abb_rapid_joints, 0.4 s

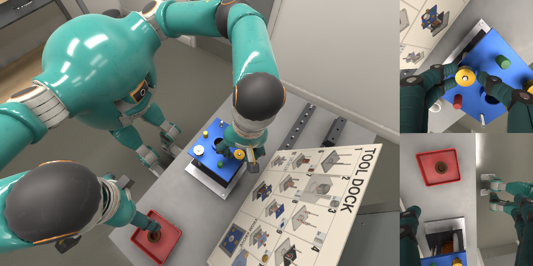R joints 140 80 -85 97 123 -107 -128, 458 -251 226, -16 1 -99, -99 1 16, 126, tips 0 -75 146, 12 74 146, -12 74 147. L joints 135 34 -80 60 -74 99 -84, 581 0 180, 1 1 -100, -78 -63 -1, 26, tips 0 23 145, 12 -20 146, -12 -20 146. Torso joints 364. Base. Camera 626 -184 634, -32 34 -88, 79 61 -6
T_ROB_R: MoveAbsJ [140.0,80.0,-85.4,97.4,122.7,-107.2,-128.3], vmax, fine, tool0;
T_ROB_R: g_MoveTo 126.1;
T_ROB_R: Set_thumb [0.0,-75.3,145.6];
T_ROB_R: Set_index [11.5,74.3,146.3];
T_ROB_R: Set_middle [-11.5,73.6,146.9];
T_ROB_L: MoveAbsJ [135.4,34.1,-79.6,60.5,-73.6,99.5,-84.2], vmax, fine, tool0;
T_ROB_L: g_MoveTo 25.7;
T_ROB_L: Set_thumb [0.0,23.1,144.7];
T_ROB_L: Set_index [11.5,-19.5,146.2];
T_ROB_L: Set_middle [-11.5,-19.8,146.5];
Set_torso [363.7];
Set_base [0.0,0.0,0.0];

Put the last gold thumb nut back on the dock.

T_ROB_R: MoveAbsJ [140.0,80.0,-85.4,97.3,122.7,-107.2,-128.3], vmax, fine, tool0;
T_ROB_R: Set_thumb [0.0,-74.6,145.5];
T_ROB_R: Set_index [11.5,74.2,146.4];
T_ROB_R: Set_middle [-11.5,73.5,147.0];
T_ROB_L: MoveAbsJ [137.9,34.6,-78.8,58.4,-72.5,102.6,-83.5], vmax, fine, tool0;
T_ROB_L: g_MoveTo 36.5;
T_ROB_L: Set_thumb [0.0,26.4,145.6];
T_ROB_L: Set_index [11.5,-26.5,146.2];
T_ROB_L: Set_middle [-11.5,-26.5,146.5];
Set_base [0.1,0.0,0.0];
